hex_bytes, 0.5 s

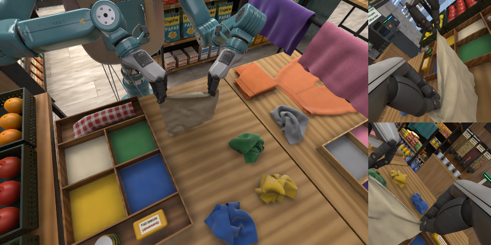R -52 375 322, 18 97 -19, 68 -26 -69, 0, tips 12 40 125, 17 49 125, 4 49 125. L 112 415 393, -7 99 -11, 54 13 83, 0, tips 13 -39 124, 20 -48 125, 4 -49 126. Base. Camera 1379, 3 85 53, 100 -4 0

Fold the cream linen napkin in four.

8886658F982180A7E0FFF8008008008008008008008008008F0894985800800800FFF800800800800800800800800800800800800
